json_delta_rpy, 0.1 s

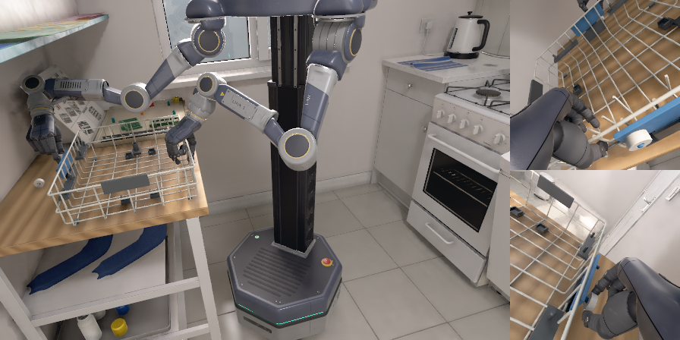R 510 -502 914, 5 18 -98, 66 73 17, 12, tips 15 28 124, 15 65 125, 6 45 63, -10 43 56, -22 42 51. L 330 -162 897, 0 0 -100, -76 65 0, 10, tips 15 -29 124, 15 -64 125, 6 -43 75, -10 -40 66, -21 -39 59. Base. Camera 924 474 1328, -73 -47 -50, -51 86 -6

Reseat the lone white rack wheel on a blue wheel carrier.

{"right": {"position": {"x": -1.1, "y": 1.1, "z": -0.2}, "grip": 0.00}, "left": {"position": {"x": 0.2, "y": -0.5, "z": 0.4}}}
